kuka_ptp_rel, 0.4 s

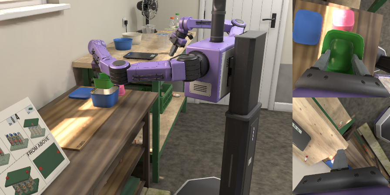R joints 152 75 49 134 -57 -91 3, 437 -250 983, 41 9 -91, -90 20 -39, 0. L joints 84 39 104 76 66 97 -65, 625 163 897, 12 -35 -93, -95 -32 0, 68. Torso joints 644. Base. Camera -513 1414 1411, 53 -77 -35, -83 -56 -1

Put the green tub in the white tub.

R: GRIP(0.1)
L: PTP_REL {A1 -3.13, A2 0.01, A3 -0.15, A4 -0.54, A5 0.57, A6 -3.44, A7 -0.44}
L: GRIP(72.2)
